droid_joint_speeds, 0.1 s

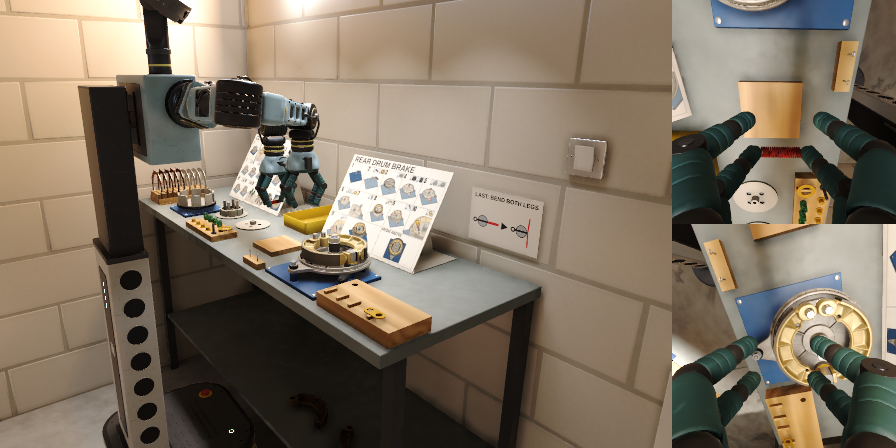R joints 65 100 -73 140 87 -82 51, 302 -333 201, 0 0 -100, 99 -17 0, 45, tips 19 -30 131, 19 30 131, -19 30 131, -19 -30 131. L joints 84 -15 -96 84 -95 85 -78, 307 -160 167, 0 0 -100, -100 -6 0, 49, tips 19 33 131, 19 -32 131, -19 -30 134, -19 24 134. Torso joints 812. Base. Camera -355 -1460 527, 54 79 -29, 83 -56 0

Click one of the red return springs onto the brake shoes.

[0.00, -0.03, 0.01, 0.01, 0.00, -0.02, 0.04, 0.60, 0.000, 0.000, 0.000, 0.000, 0.000, 0.000, 0.000, 0.000, 0.000, 0.000, 0.000, 0.000, 0.00, 0.03, 0.00, 0.04, 0.00, 0.00, 0.01, 0.56, 0.000, 0.000, 0.000, 0.000, 0.000, 0.000, 0.000, 0.000, 0.000, 0.000, 0.000, 0.000, 0.000, 0.046, -0.164, 0.00]
